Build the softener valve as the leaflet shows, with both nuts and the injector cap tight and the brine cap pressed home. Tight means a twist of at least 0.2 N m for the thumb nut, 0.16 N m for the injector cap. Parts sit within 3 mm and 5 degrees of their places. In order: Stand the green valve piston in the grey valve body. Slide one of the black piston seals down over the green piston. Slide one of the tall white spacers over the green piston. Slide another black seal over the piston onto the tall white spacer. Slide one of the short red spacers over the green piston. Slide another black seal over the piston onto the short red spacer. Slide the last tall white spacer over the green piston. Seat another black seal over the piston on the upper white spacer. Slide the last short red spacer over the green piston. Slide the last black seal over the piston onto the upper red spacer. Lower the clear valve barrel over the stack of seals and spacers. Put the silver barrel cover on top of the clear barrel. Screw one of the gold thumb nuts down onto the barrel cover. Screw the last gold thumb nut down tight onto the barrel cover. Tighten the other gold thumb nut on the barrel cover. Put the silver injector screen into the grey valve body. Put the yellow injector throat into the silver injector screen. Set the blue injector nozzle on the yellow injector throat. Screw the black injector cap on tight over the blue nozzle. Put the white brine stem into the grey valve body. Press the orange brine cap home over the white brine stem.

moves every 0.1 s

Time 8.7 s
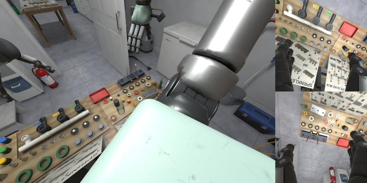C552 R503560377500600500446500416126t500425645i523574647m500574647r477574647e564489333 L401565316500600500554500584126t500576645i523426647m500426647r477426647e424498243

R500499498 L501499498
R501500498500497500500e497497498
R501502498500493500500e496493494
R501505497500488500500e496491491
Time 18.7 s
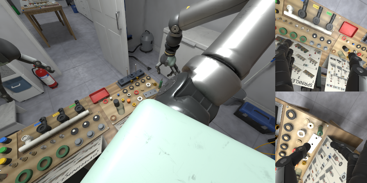C552 R543616383500600500592500461046t500466645i523602629m500529646r477602629e581502331 L401566316500600500554500584126t500576645i523426647m500426647r477426647e424498243

R499505499t500505500m500497500
R499511499t500505500
R499516500t500505500i500501499r500501499
R499520500t500504499i500500499m500493499r500500499
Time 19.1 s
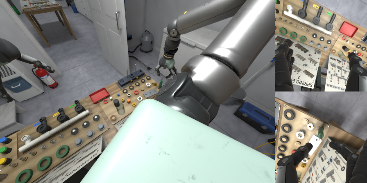C552 R542622383500600500592500462038t500471645i523602630m500527646r477602630e581504334 L401566316500600500554500584126t500576645i523426647m500426647r477426647e424498243

R499521499t500501500i500501499m500499500r500501499
R499521499t500503499i500501499m500496499r500501499
R500521499t500500501i500504496m500502501r500504496
R500520499i500504497r500504497
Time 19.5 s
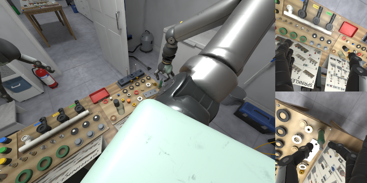C552 R542632383500600500592500462034t500472645i523600631m500524646r477600631e580510339 L401566316500600500554500584126t500576645i523426647m500426647r477426647e424498243

R499515499
R500510499
R500504498i500501499m500501500r500501499
hold
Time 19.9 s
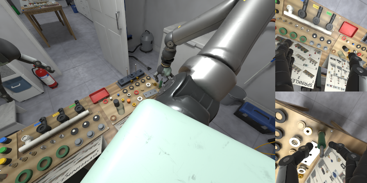C552 R542636383500600500592500462036t500472645i523603629m500525647r477603629e580512342 L401566316500600500554500584126t500576645i523426647m500426647r477426647e424498243

hold
hold
R501499500t500503500m500498500
R502499501t500506500m500494500
R502500500
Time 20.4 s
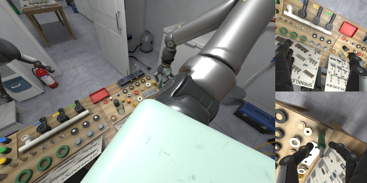C552 R542636384500600500592500462033t500474645i523603629m500524647r477603629e580512342 L401565316500600500554500584126t500576645i523426647m500426647r477426647e424498243

Rt500506500m500494500
Rt500506500m500494500
Rt500506500m500494500
Rt500506500m500494500
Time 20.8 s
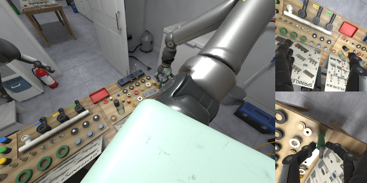C552 R542636384500600500592500462021t500479645i523603629m500518647r477603629e580513342 L401566316500600500554500584126t500576645i523426647m500426647r477426647e424498243

Rt500506500m500494500
Rt500503499i500499501m500495498r500499501
Rt500506497i500496504m500489495r500496504
Rt500510495i500494505m500483492r500494505
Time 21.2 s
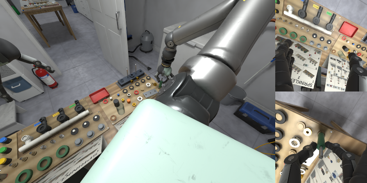C552 R542636384500600500592500462016t500482646i523603629m500516648r477603629e580513342 L401566316500600500554500584126t500576645i523426647m500426647r477426647e424498243

Rt500511495i500494505m500483492r500494505
R501496499t500512495i500494505m500483493r500494505
R500487499t500511496i500494505r500494505
R498477500i500494505r500494505
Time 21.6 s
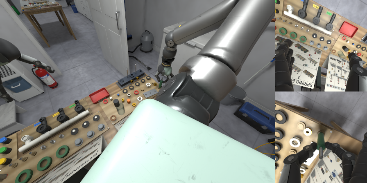C552 R542634384500600500592500462014t500483645i523596635m500515646r477596635e580511341 L401566316500600500554500584126t500576645i523426647m500426647r477426647e424498243

R491470502i500494504r500494504
R483468505
R472475509
R465483513i500495503r500495503
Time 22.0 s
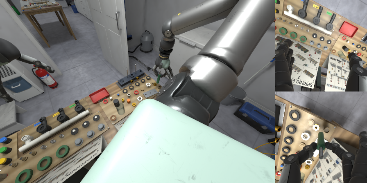C552 R535622387500600501592500462014t500483645i523589639m500515646r477589639e578508341 L401565316500600500554500584126t500576645i523426647m500426647r477426647e424498244

R463487515
R463487515i500494503r500494503
R463487515
R463488515
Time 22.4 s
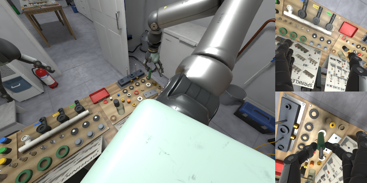C552 R519617394500600500592500462014t500483645i523583643m500515646r477583643e570513349 L401566316500600500554500584126t500576645i523426647m500426647r477426647e424498243

R462490516i500496502r500496502
R463493517
R465497519i500496502r500496502
R465499521
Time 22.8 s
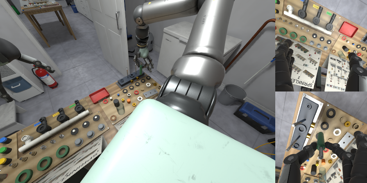C552 R502614402500600500592500461014t500483645i523580644m500515646r477580644e557516359 L401565316500600500554500584126t500576645i523426647m500426647r477426647e424498243

R465500521
R465500519
R473501513
R483500508
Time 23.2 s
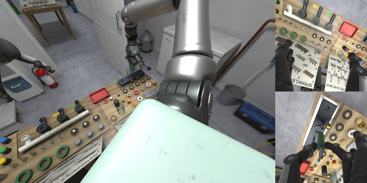C552 R489615410500600500592499462014t500483645i523579645m500515646r477579645e540514363 L401566316500600500554500584126t500576645i523426647m500426647r477426647e424498243

R492499503
hold
hold
hold
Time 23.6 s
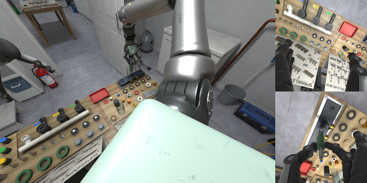C552 R486615412500600500592500462014t500483645i523579645m500515646r477579645e537514363 L401565316500600500554500584126t500576645i523426647m500426647r477426647e424498243

R500504498
R500511498
R501517498
R502518498
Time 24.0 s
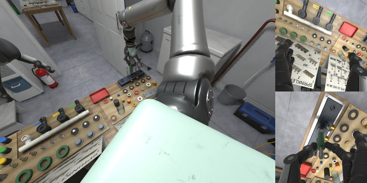C552 R486620412500600500592500462014t500483645i523579645m500515646r477579645e537516364 L401565316500600500554500584126t500576645i523426647m500426647r477426647e424498243

R502514498
R501508497
R501503497
R501500498
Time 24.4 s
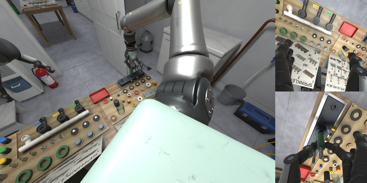C552 R486625412500600500592500462014t500483645i523579645m500515646r477579645e537518365 L401565316500600500554500584126t500576645i523426647m500426647r477426647e424498243

hold
hold
R500500499
R500502498
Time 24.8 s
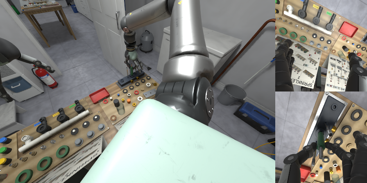C552 R486626412500600500592500462014t500483645i523579645m500515646r477579645e537518365 L401565316500600500554500584126t500576645i523426647m500426647r477426647e424498243

R500503498
R500503497
R501503497
R501503498
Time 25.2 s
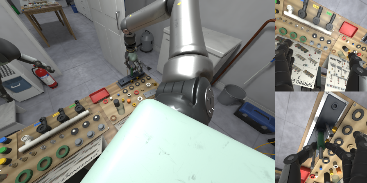C552 R486628411500600500592500462014t500483645i523579645m500515646r477579645e537519366 L401565316500600500554500584126t500576645i523426647m500426647r477426647e424498243

R501503499
hold
R500499498
hold
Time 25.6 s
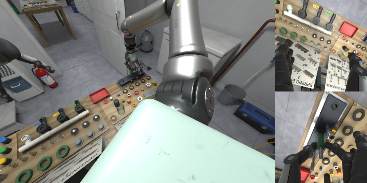C552 R486629411500600500592500462014t500483645i523579645m500515646r477579645e536520366 L401565316500600500554500584126t500576645i523426647m500426647r477426647e424498243

hold
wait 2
R501499499t500508497i500499500m500487495r500499500
Rt500503499m500496499
Rt500499500i500501500m500501500r500501500
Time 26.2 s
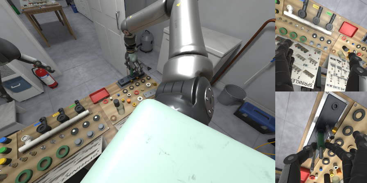C552 R486629411500600500592500462015t500483645i523578645m500515647r477578645e536520366 L401565316500600500554500584126t500576645i523426647m500426647r477426647e424498243

Ri500501500r500501500
Rt500499500
Rt500499500m500500499
Rt500497500m500502500
Rt500492500i500508496m500507500r500508496
Rt500489500i500514492m500510500r500514492
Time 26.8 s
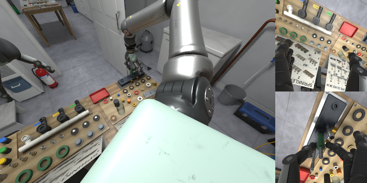C552 R486629412500600500592500462022t500479645i523580644m500519647r477580644e536520366 L401565316500600500554500584126t500576645i523426647m500426647r477426647e424498243

Rt500488500i500514492m500512500r500514492
Rt500488500i500512492m500512500r500512492
Rt500492500i500509493r500509493
Ri500508493r500508493
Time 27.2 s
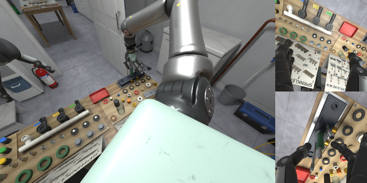C552 R486629412500600500592500462047t500467645i523596635m500532647r477596635e536520366 L401565316500600500554500584126t500576645i523426647m500426647r477426647e424498243

Ri500507494r500507494
R500498498i500507494r500507494
R500493498i500504496r500504496
R500486498i500502498r500502498
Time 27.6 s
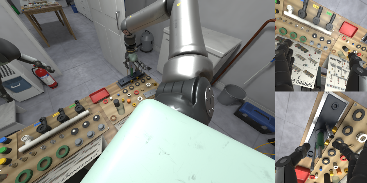C552 R486628411500600500592500462051t500465645i523602630m500534647r477602630e537519366 L401565316500600500554500584126t500576645i523426647m500426647r477426647e424498243

R501480498
R501477498
R501475499
R501476498
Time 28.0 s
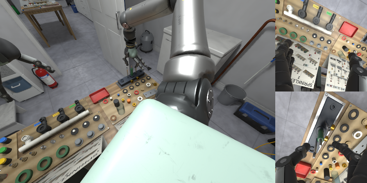C552 R486620411500600500592500462051t500465645i523602630m500534647r477602630e538515364 L401565316500600500554500584126t500576645i523426647m500426647r477426647e424498243

R500481498
R500487499
R501493499
hold
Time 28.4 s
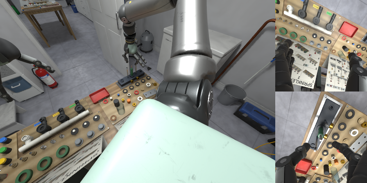C552 R486613411500600500592500462051t500465645i523602629m500534647r477602629e538512362 L401565316500600500554500584126t500576645i523426647m500426647r477426647e424498243

hold
R511500498
R522500497
R533501496
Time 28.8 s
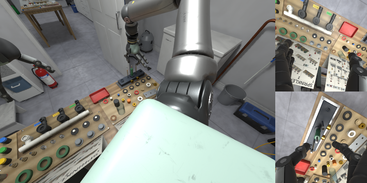C552 R491614411500600500592500462051t500465645i523602629m500534647r477602629e543513362 L401566316500600500554500584126t500576645i523426647m500426647r477426647e424498243

R539503496
R539509497e529514497
R536516497
R531525498
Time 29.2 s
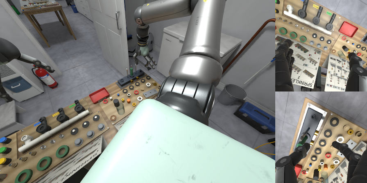C552 R507618411499600500592501462051t500465645i523602629m500534647r477602629e556518360 L401565316500600500554500584126t500576645i523426647m500426647r477426647e424498243

R526530499
R524533499
R522533499
R517535498
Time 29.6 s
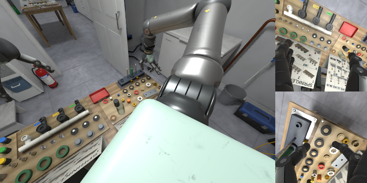C552 R517632411500600500592500462051t500465645i523602629m500534647r477602629e562526360 L401565316500600500554500584126t500576645i523426647m500426647r477426647e424498243

R512536498
R507528499
R502518499
R500507498
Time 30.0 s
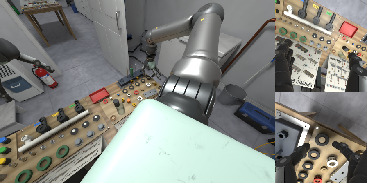C552 R520645411500600500592500462051t500465645i523602629m500534647r477602629e563533362 L401565316500600500554500584126t500576645i523426647m500426647r477426647e424498243

R501501498
hold
hold
hold
hold
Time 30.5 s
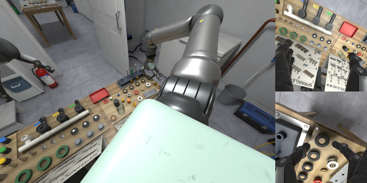C552 R520646411500600500592500462051t500465645i523602629m500534647r477602629e563534363 L401565316500600500554500584126t500576645i523426647m500426647r477426647e424498243

R501501498
R501504498
R502508498
R503509499
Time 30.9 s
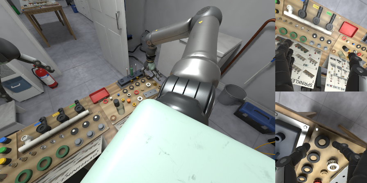C552 R521648411500600500592500462051t500465645i523602629m500534647r477602629e563535363 L401565316500600500554500584126t500576645i523426647m500426647r477426647e424498243

R503507499
R502504498
R501501498
hold
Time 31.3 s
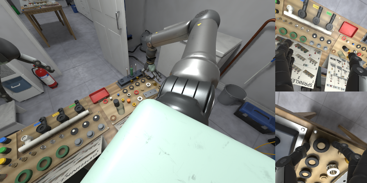C552 R521651411500600500592500462051t500465645i523602629m500534647r477602629e563537363 L401565316500600500554500584126t500576645i523426647m500426647r477426647e424498243

hold
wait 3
R502498497
hold
hold
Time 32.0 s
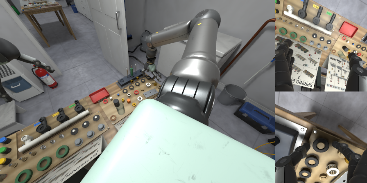C552 R521651411500600500592500462051t500465645i523602629m500534647r477602629e563537363 L401565316500600500554500584126t500576645i523426647m500426647r477426647e424498243

hold
Rt500502500m500498500
Rt500506500m500495500
Rt500509500m500491500
Rm500493500
Rt500504499i500499501m500494499r500499501
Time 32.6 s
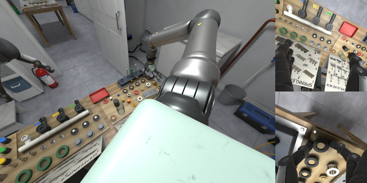C552 R522651411500600500592500462038t500471645i523602629m500527647r477602629e563537363 L401565316500600500554500584126t500576645i523426647m500426647r477426647e424498243

Rt500501500i500501500m500499500r500501500
Rt500503499i500499500m500494499r500499500
Rt500507498i500496503m500490497r500496503
Rt500510498i500493506m500486496r500493506
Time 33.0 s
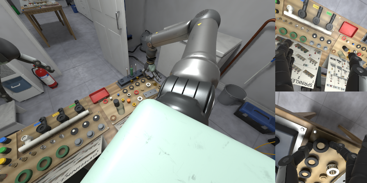C552 R522651411500600500592500462036t500472645i523598634m500525646r477598634e563537363 L401565316500600500554500584126t500576645i523426647m500426647r477426647e424498243

Ri500494505r500494505
Ri500495504r500495504
R501496498t500509498i500496503r500496503
R501493498t500507498i500496503m500489497r500496503
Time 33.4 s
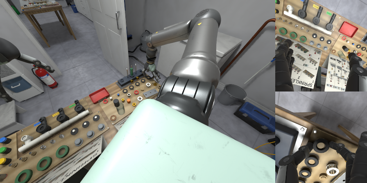C552 R522650411500600500592500462035t500473645i523592638m500525646r477592638e563537363 L401565316500600500554500584126t500576645i523426647m500426647r477426647e424498243

R501490498t500505499m500493499
R501489498t500504499i500501499m500495499r500501499
R501489498i500503498r500503498
R501490498m500494498
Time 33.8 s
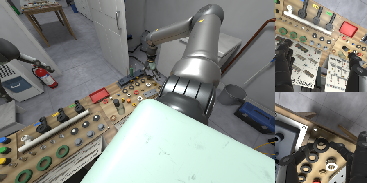C552 R522646411500600500592500462036t500473645i523590639m500526647r477590639e563534362 L401565316500600500554500584126t500576645i523426647m500426647r477426647e424498243

R500491499i500504497r500504497
R501494498
hold
hold
hold
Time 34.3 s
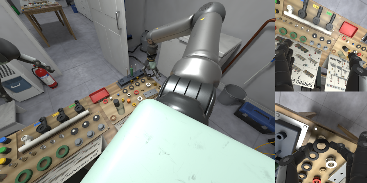C552 R522645411500600500592500462036t500473645i523591638m500526646r477591638e563532362 L401565316500600500554500584126t500576645i523426647m500426647r477426647e424498243

R498489498500501500500
R496478498
R493469498500502500500
R491465497500502500500
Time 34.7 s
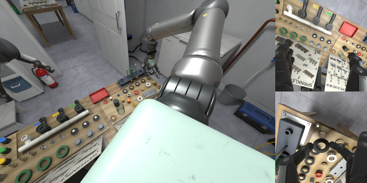C552 R520637411500600500592500460036t500473645i523591639m500526646r477591639e563527361 L401565316500600500554500584126t500576645i523426647m500426647r477426647e424498243

R490463497500502500500
R489464498500503500500
R488464499500503500500
R485467499499502500500
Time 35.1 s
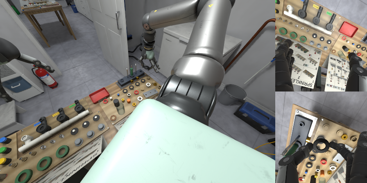C552 R515623411500600500590500457036t500473645i523591639m500526646r477591639e561520359 L401565316500600500554500584126t500576645i523426647m500426647r477426647e424498243

R477476499500503500500
R470485500500504500500
R466493500500504500500
R465496500500504500500
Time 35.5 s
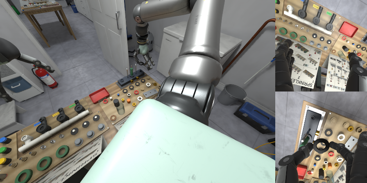C552 R502614411500600500587500452036t500473645i523591639m500526646r477591639e552516361 L401565316500600500554500584126t500576645i523426647m500426647r477426647e424498243

R463497499500504500500
R465500499500504500500
R473512499500503501500
R485524499500502501500m500493499
